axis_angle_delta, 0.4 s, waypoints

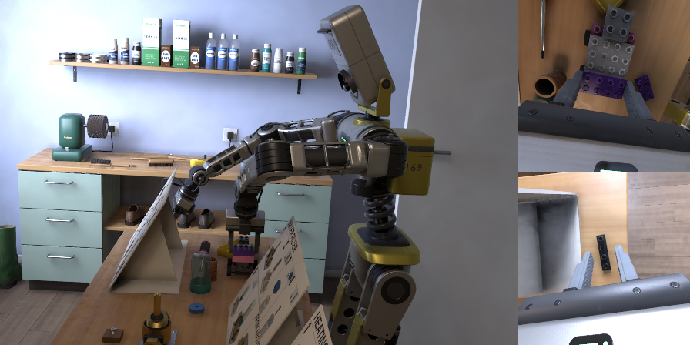R 638 -334 39, 50 8 -86, 15 -99 0, 35. L 382 -6 89, -1 -24 -97, -100 4 0, 63. Base. Camera 461 1596 706, -7 -97 -23, -100 5 6

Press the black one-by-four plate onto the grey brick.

right position: 1.1 0.5 -2.2; rotation: -0.37 -0.27 -0.89 1.0; gripper: 3.0
left position: 0.0 0.1 -0.5; rotation: 0.88 0.48 -0.01 0.4; gripper: 5.3
base: 0.0 0.0 0.0
